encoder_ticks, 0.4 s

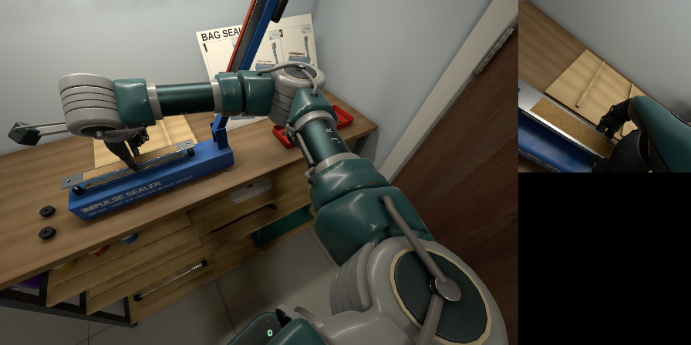R joints 91 32 -83 105 -123 91 -98, 575 -28 105, -1 3 -100, 98 -18 -1, 28, tips 15 25 124, 24 67 125, 6 67 125, -10 42 56, -22 42 51. Torso joints 515. Base. Camera 114 -50 472, 51 -40 -77, -62 -79 0
3086,2407,1099,3245,644,3084,936,28,15,25,124,24,67,125,6,67,125,-10,42,56,-22,42,51,515,0,0,2048

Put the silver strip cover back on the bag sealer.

3081,2411,1096,3253,634,3076,938,13,16,36,122,23,62,124,6,62,123,-11,43,56,-21,41,52,515,0,0,2048
